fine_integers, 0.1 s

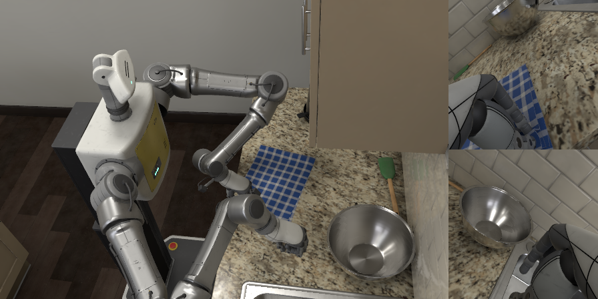R 580 -243 212, 0 0 -100, 100 -1 0, 17, tips 15 27 134, 16 74 135, 7 47 81, -11 43 71. L 372 31 19, 2 0 -100, -100 6 -2, 0, tips 16 -36 134, 18 -54 135, 7 -47 77, -11 -43 69. Camera 660 -923 1409, -21 64 -74, 98 18 -13
57986,-24311,21187,22312,22108,-20,1707,1471,2709,13402,1627,7376,13525,677,4696,8065,-1075,4334,7146,37247,3132,1928,-21411,22825,-185,0,1621,-3633,13416,1843,-5377,13477,672,-4687,7732,-1064,-4335,6878

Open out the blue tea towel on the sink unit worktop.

58011,-24322,21171,22313,22109,-29,1680,1453,2785,13380,1582,7411,13512,664,4764,8031,-1077,4379,7150,37309,3127,1885,-21402,22816,-210,0,1665,-4221,13271,1906,-4978,13323,671,-4688,7502,-1064,-4336,6581
